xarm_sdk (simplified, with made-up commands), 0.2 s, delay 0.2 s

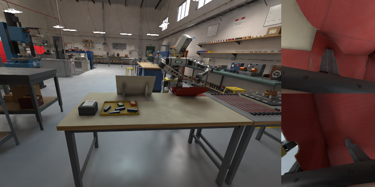R 354 -50 13, 3 0 -100, 100 4 3, 83. L 515 85 60, 33 -30 -89, -6 -95 30, 0. Base. Camera 1845 -714 485, -94 9 -32, 8 100 5
right.set_servo_cartesian([353.9, -50.2, 13.4, 178.3, 0.1, 92.1])
right.set_gripper_position(639)
left.set_servo_cartesian([514.5, 84.8, 59.7, 161.4, -19.2, 2.6])
left.set_gripper_position(0)
base.move(0.0, 0.0, 0.0)

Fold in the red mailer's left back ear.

right.set_servo_cartesian([353.7, -49.3, 6.4, 179.9, -0.1, 92.7])
right.set_gripper_position(645)
left.set_servo_cartesian([519.2, 84.7, 53.1, 161.9, -19.4, 2.2])
